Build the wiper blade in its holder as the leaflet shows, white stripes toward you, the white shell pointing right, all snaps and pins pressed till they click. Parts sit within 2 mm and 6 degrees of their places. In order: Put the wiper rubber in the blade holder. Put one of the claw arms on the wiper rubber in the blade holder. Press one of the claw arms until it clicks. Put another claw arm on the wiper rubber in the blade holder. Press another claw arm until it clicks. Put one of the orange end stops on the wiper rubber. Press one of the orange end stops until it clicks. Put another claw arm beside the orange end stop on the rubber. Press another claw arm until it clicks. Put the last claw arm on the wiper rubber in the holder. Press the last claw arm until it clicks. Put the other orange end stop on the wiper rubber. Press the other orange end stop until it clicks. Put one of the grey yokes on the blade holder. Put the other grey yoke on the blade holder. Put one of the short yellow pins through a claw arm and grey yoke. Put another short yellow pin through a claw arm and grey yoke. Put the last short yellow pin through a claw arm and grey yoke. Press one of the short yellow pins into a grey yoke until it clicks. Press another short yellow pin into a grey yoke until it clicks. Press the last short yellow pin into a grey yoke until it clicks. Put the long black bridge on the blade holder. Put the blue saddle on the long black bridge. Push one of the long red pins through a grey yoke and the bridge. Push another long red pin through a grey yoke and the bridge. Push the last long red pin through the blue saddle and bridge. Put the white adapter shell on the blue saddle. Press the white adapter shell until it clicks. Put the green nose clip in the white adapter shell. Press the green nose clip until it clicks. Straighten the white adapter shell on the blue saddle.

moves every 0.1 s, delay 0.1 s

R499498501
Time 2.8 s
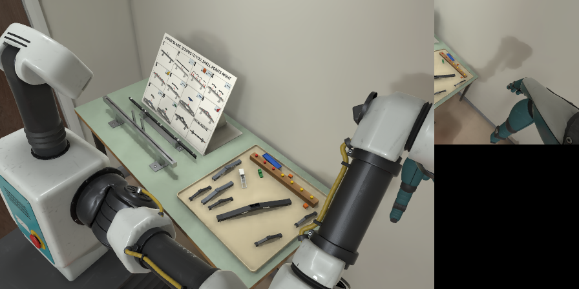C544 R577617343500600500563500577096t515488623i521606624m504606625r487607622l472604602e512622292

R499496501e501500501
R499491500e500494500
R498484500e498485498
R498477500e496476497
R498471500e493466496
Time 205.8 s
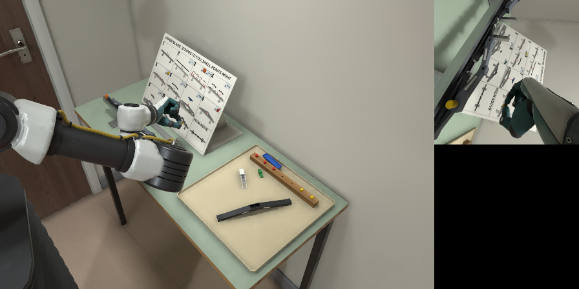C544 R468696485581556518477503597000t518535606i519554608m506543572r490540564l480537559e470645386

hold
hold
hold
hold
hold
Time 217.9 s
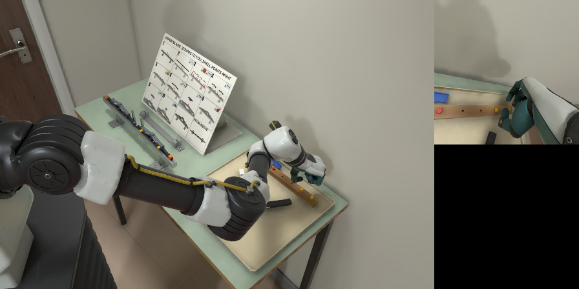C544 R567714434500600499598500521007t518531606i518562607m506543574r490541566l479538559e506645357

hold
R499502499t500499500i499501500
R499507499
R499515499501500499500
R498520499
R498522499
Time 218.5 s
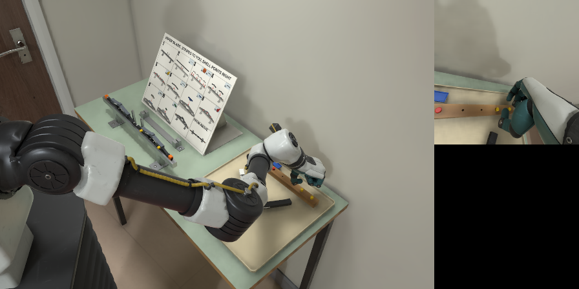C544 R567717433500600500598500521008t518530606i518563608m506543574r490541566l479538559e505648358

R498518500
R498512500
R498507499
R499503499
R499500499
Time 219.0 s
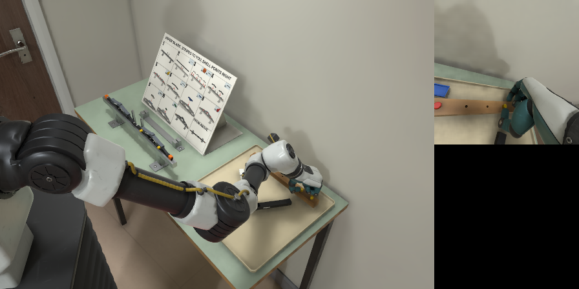C544 R567726433501600500598499521008t518530606i518563608m506543574r490541566l479538559e499654361

hold
hold
R498498500500501500500t500505500i501495500
R498498501
Ri501495500
Rt500502500i500495500
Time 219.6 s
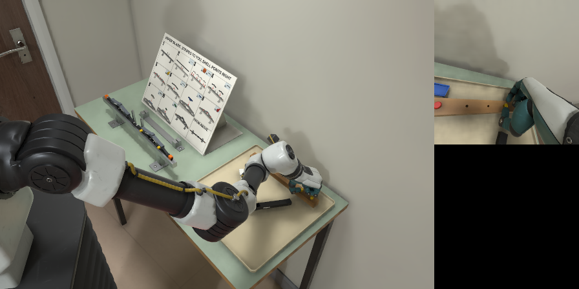C544 R566726433501600500598499521003t518533606i518560608m506543574r490541566l479538559e499655362

Rt500497500i500495500
Ri500495500
Rt500501499i500499499
Rt500505498i500498498m500500498r500500498l500501498
Ri501498498m500500497r500500497l501500497
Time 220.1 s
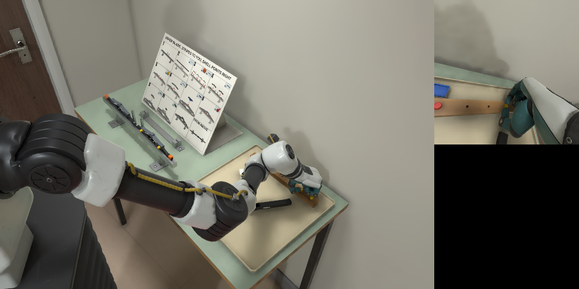C544 R566726434501600500598499521001t517532606i519554608m507543574r490541566l479538559e498655362

Rl502499500
Rl501499499
Ri500497498l501499500
Rl501499500
hold
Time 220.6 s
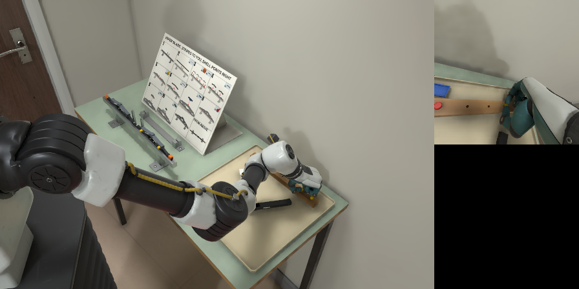C544 R566726434501600500598499521000t517535606i519555607m507543571r490540563l480538557e498655362

Rt501501499
hold
hold
hold
hold
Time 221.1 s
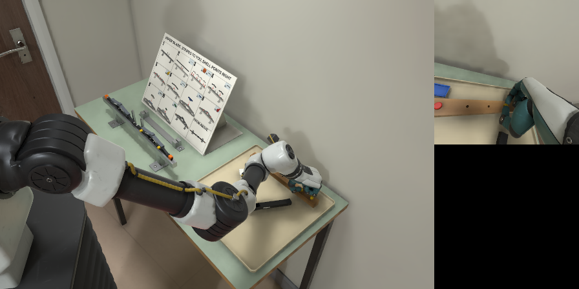C544 R566726434501600500598499521000t518535606i519555607m507543571r490540563l480537558e498655362

R498496500
R499495500
R499491499
R499487499
R498481500499499500500
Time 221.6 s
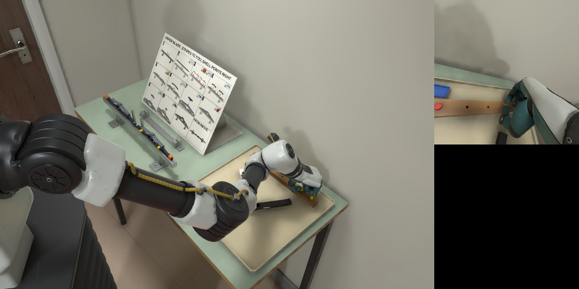C544 R566725434501600501598499521000t518535606i519555607m507543571r490540563l480537558e499654362

R497477501498498499500
R494473504497493497500
R489472508495488494500
R484473512492482491500
R481477514491480490500
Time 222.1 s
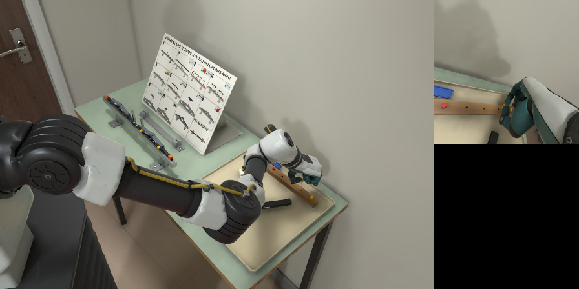C544 R565716435503600498596497526000t519535606i519555607m507543571r490540563l480537558e505647357

R484484511492483492500
R488490507495489494500
R493496503498494497500
hold
R499498500
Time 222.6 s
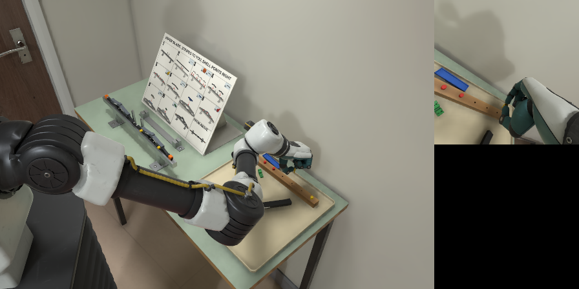C544 R559708439519598489585489551000t519535606i519555607m507543571r490540563l480537558e506647355

hold
hold
B500503505
B500511518
B499521535
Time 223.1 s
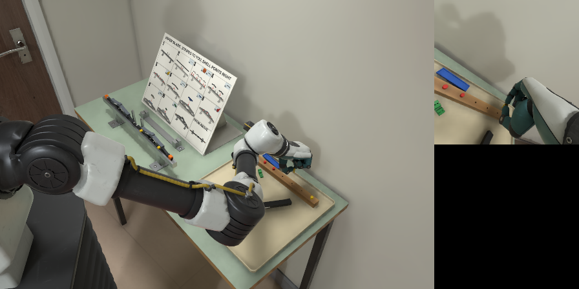C544 R559709440519598489585490552000t519535606i519555607m507543571r490540563l480537558e505646355

B498530551
B497536561
B498537561
B498533555
B499526544
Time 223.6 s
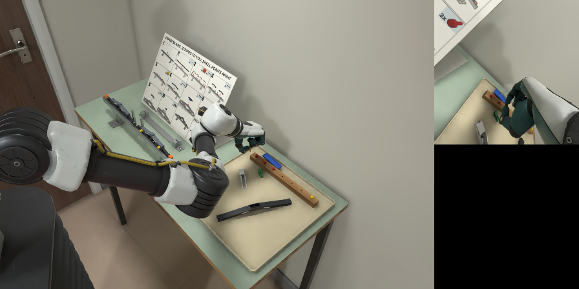C544 R522708465521598493574489567000t519535606i519555607m507543571r490540563l480537558e486646372

B499516527
hold
hold
hold
hold
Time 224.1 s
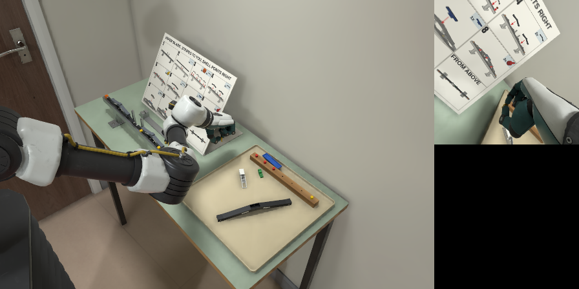C544 R505709475521598495568490573000t519535606i519555607m507543571r490540563l480537558e475647380

hold
hold
hold
hold
hold
